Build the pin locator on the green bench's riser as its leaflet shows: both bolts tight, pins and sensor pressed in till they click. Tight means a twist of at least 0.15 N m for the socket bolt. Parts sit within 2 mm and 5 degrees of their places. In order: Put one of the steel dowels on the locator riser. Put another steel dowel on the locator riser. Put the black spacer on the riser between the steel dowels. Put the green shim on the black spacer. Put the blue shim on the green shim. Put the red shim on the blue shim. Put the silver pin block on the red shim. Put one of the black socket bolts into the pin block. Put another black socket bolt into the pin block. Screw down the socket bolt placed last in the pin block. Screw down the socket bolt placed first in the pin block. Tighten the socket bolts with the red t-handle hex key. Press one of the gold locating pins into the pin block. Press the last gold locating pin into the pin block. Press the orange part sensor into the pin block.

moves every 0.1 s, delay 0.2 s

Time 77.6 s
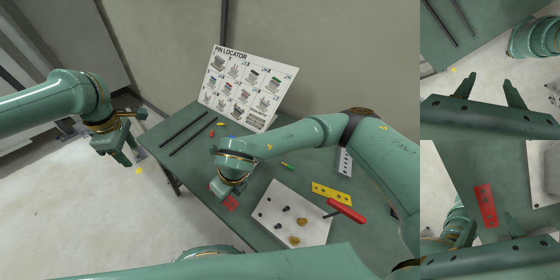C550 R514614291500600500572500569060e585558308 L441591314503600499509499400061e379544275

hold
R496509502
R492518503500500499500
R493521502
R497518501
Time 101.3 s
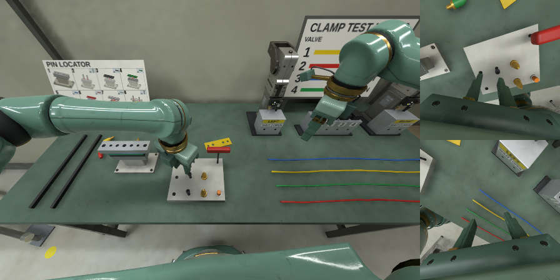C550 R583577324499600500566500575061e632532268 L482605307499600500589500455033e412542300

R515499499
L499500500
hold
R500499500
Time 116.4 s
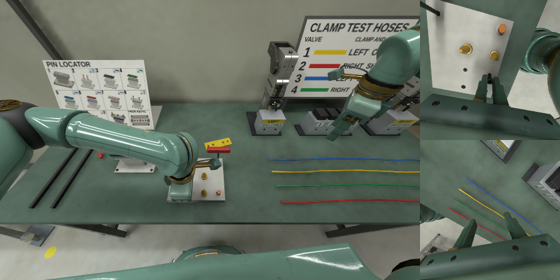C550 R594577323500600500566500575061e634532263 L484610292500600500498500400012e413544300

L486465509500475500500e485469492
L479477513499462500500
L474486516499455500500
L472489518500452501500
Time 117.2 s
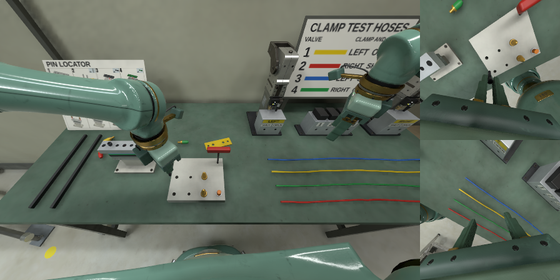C550 R594576323500600500566500575061e634532263 L468588303500600500583500444012e396519289

L472490518500450501500e485489484
L472490517500451501500e488489485
L472490517501451501500
L472490517501451500500
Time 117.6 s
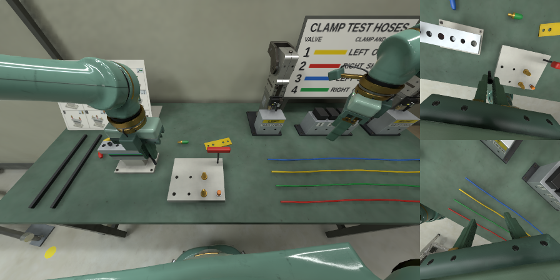C550 R594577323500600500566500575061e634532263 L458585310500600500600500505012e391515284

L473490517500453500500
L474491516500456500500
L480493513500465501500
L487495508500477501500
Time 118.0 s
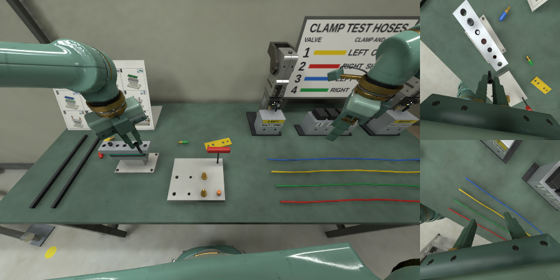C550 R594577323500600500566500575061e634533263 L444580319500600500565500576012e386509277

L493497504500488500500
hold
hold
hold
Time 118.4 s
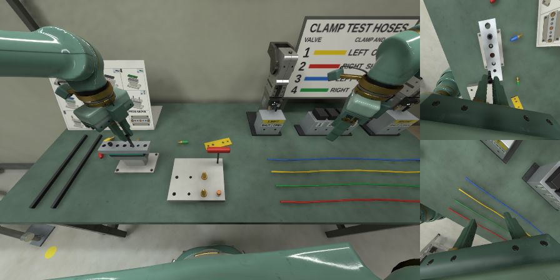C550 R594577323500600500566500575061e634533263 L439579322500600500540500592012e386507275

hold
hold
L502502504500496501500
L504504508500493501500
L504504509501492500500
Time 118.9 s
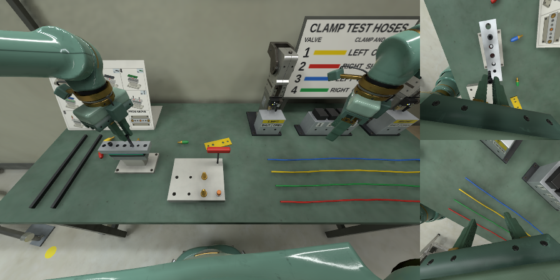C550 R594577323500600500566500575061e634532264 L440579323500600500537500593012e387507276

L503504507501493500500
L502504503500496500500
L501505501
L500506500
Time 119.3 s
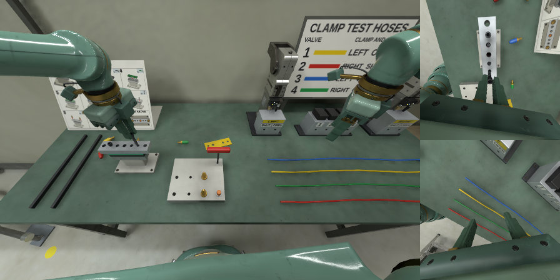C550 R594577323500600500566500575061e634532263 L441581326499600500528500596012e389507279

L500505499
L500503499
hold
hold
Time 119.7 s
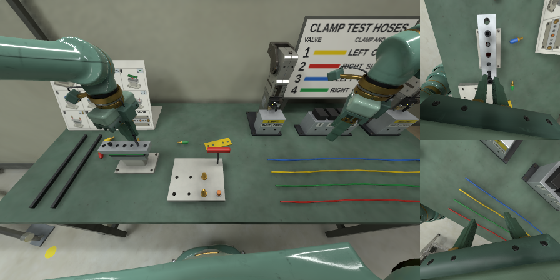C550 R594577323500600500566500575061e634533263 L441583326500600500528500596012e389508279

hold
L500504499
L500510499
L500512500
L500510500
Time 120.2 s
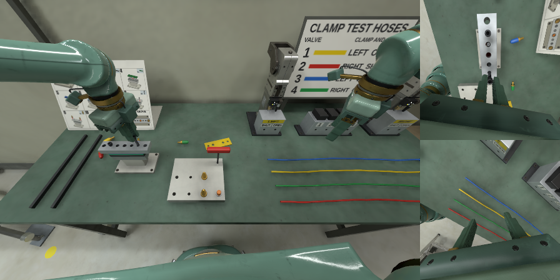C550 R594577323500600500566500575061e634532263 L441586326499600500528500596012e389509280

L499506499
hold
hold
hold
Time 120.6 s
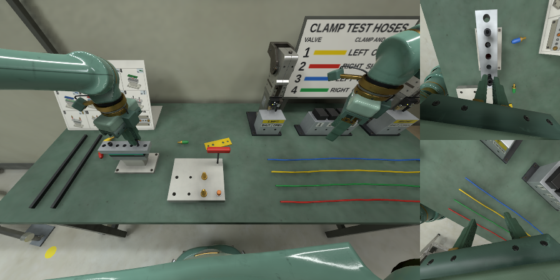C550 R594577323500600500566500575061e634532263 L441589326500600500528500596012e389511280

L500504500
L500508500
L500508500
L500506500
hold
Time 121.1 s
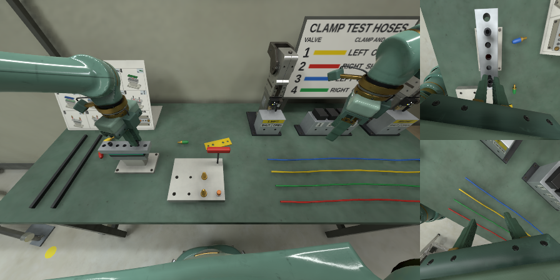C550 R594577323500600500566500575061e634533263 L441590326500600500528500596012e389512281

hold
hold
L500500500500524500500
L501500500500549500500
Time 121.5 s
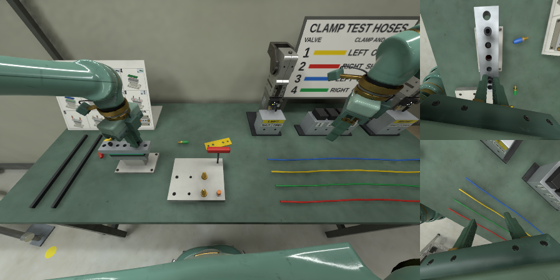C550 R594577323500600500566500575061e634533264 L441592326500600500528500596012e389513282

L501500500500560500500
L501500500500560499500
L501500500500560499500
L501500500500560500500
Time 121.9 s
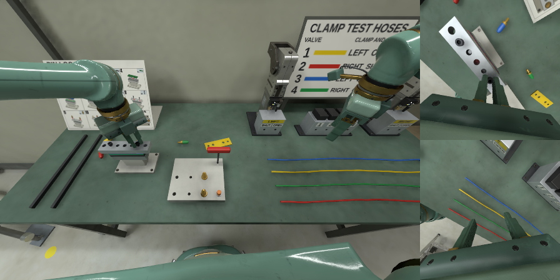C550 R594577323500600500566500575061e634533263 L441592326499600500583500556012e387517281

L501500499500560500500
L501500499500561500500
L501500499500560500500
L500500499500560500500
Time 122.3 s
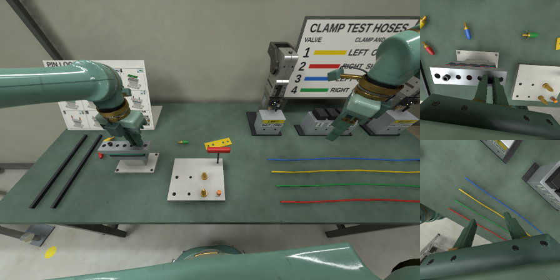C550 R594577323500600500566500575061e634532263 L441592326500600501592500460012e385525281

L500500499499560500500
L500500499499560500500
L500500499500560500500
L499501499500560500500
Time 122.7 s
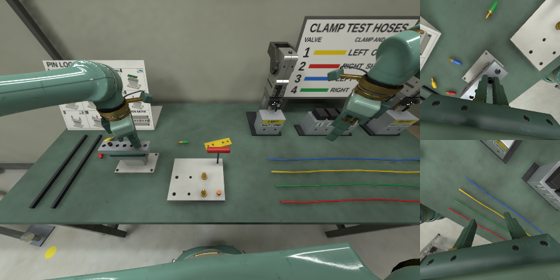C550 R594577323500600500566500575061e634532263 L441592326500600500526500403012e384531281

L499501499500560500500
L499501499500560500500
L499501499500560500500
L499501499500560500500
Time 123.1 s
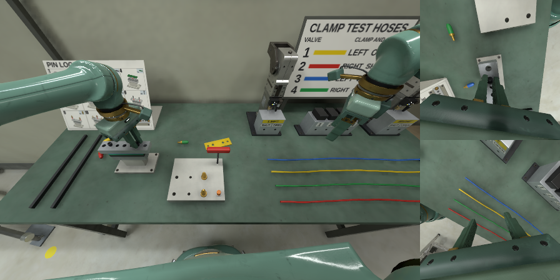C550 R594577323500600500566500575061e634532263 L441592326500600500441500420012e383537281

L499501499500560501500
L499501500500560501500
L499501500500561500500
L499501500500560500500
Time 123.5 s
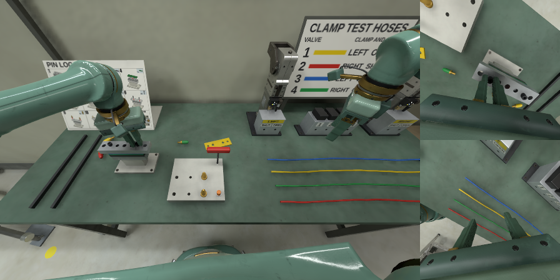C550 R594577323500600500566500575061e634533263 L441592326500600501401500485012e383542281

L499501500500560501500
L499501500500556501514
L499501501500535500510
L499500500500512500500
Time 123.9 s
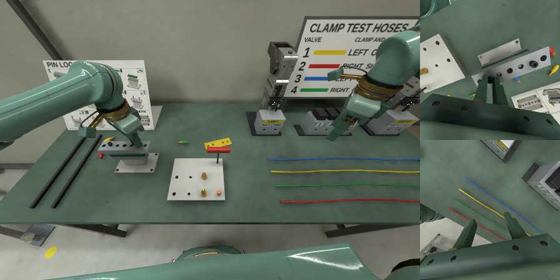C550 R594577323500600500566500575061e634533263 L441592326500600501433499575016e385549281

hold
L500499499500496500500
L500500500500475500500
L500500500500453500500
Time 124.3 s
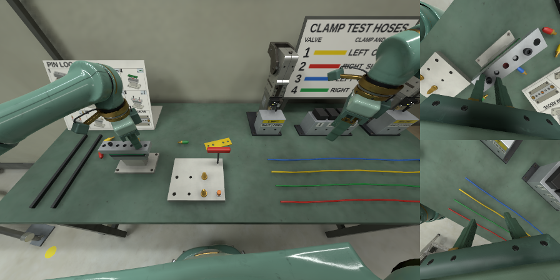C550 R594577323500600500566500575061e634533263 L441592326500600501441499581022e385550281

L500499499500442500500
L500499499500440500500
L500499499501439500500
L500500499501440500500
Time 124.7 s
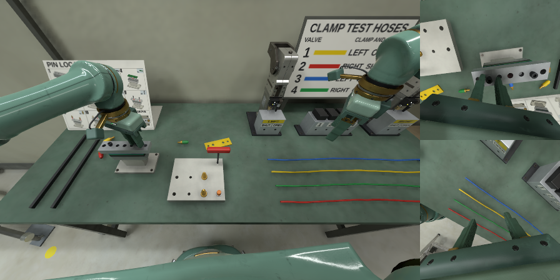C550 R594577323500600500566500575061e634532263 L441593326500600500401500515022e384544281

L500500499501440500500
L500499499500440500500
L501499499500440499500
L501499499500440500500
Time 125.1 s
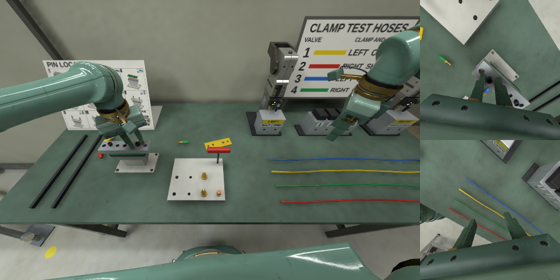C550 R594577323500600500566500575061e634533263 L441593326499600500427500431022e383538281

L500500499500441500500
L500499500501441500500
L501499500501440500500
L501499500500440500500
